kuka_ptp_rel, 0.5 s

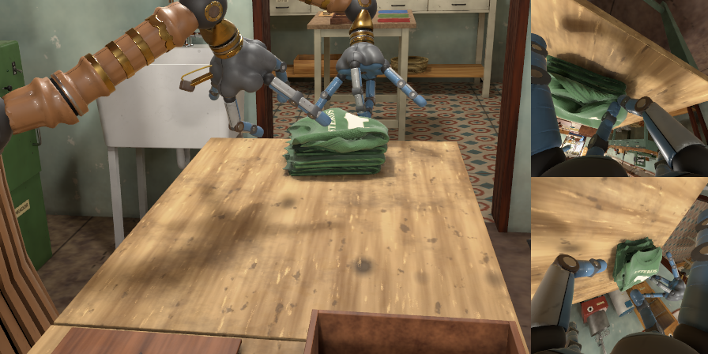R joints -2 -1 -26 118 15 -83 -19, 557 97 170, 36 48 -80, 53 60 60, 70, tips 0 -45 179, 146 0 157, 0 45 179, -146 0 157. L joints 45 62 -87 42 101 -74 -125, 778 382 84, 0 -52 -86, 42 78 -47, 0, tips 0 9 180, 142 0 161, 0 -10 182, -141 0 162. Torso joints 514. Camera 611 -1205 500, -5 94 -34, 100 4 -3

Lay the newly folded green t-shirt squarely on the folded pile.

R: GRIP(69.7)
L: PTP_REL {A1 -0.76, A2 0.65, A3 -0.09, A4 0.36, A5 -1.02, A6 0.81, A7 1.44}
L: SET_thumb({thumb_x 0.0, thumb_y -3.8, thumb_z -3.9})
L: SET_index({index_x -12.3, index_y 0.0, index_z 8.1})
L: SET_middle({middle_x 0.0, middle_y 5.6, middle_z -5.9})
L: SET_ring({ring_x 9.2, ring_y 0.0, ring_z 7.0})
